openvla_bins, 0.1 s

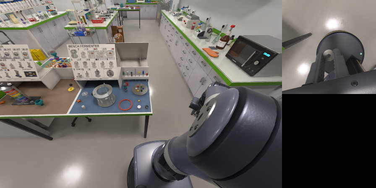R 317 118 550, 8 56 82, 83 42 -36, 19. Base. Head -6 49. Camera 751, 0 -66 -75

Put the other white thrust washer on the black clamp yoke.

128 128 128 128 128 128 32 128 134 125 128 128
